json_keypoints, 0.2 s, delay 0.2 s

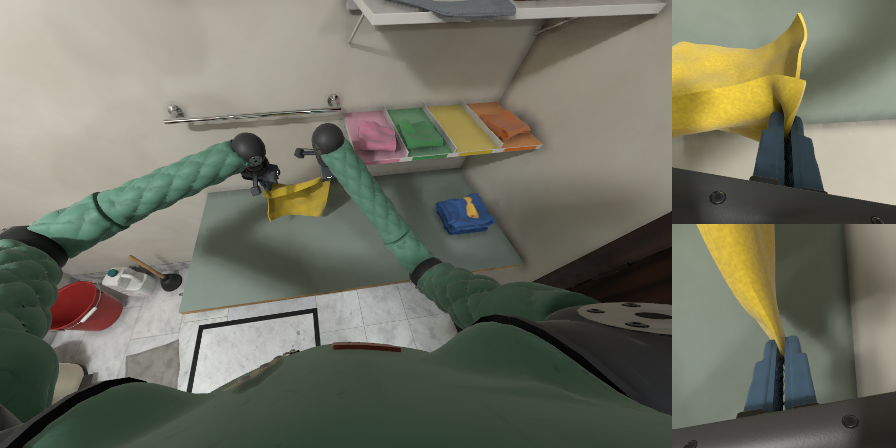R 737 -66 1041, 35 1 -94, 94 0 35, 4. L 735 145 1024, 29 0 -96, 29 95 8, 3. Base. Head -9 54. Camera 136 -8 1601, 57 -9 -82, -15 -99 0
{"right": {"points": [695.3, -66.9, 1153.5, 725.4, -65.8, 1036.7, 748.1, -65.8, 1045.1]}, "left": {"points": [699.9, 145.5, 1138.3, 738.3, 155.9, 1024.6, 731.7, 134.0, 1022.6]}, "base": [0.0, 0.0, 0.000], "head": [-0.151, 0.949]}

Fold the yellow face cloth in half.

{"right": {"points": [695.2, -66.8, 1153.0, 726.7, -66.0, 1036.7, 747.3, -66.0, 1044.3]}, "left": {"points": [701.6, 147.2, 1142.1, 735.4, 157.7, 1026.9, 734.9, 137.1, 1026.8]}, "base": [-0.1, 0.0, 0.000], "head": [-0.152, 0.947]}
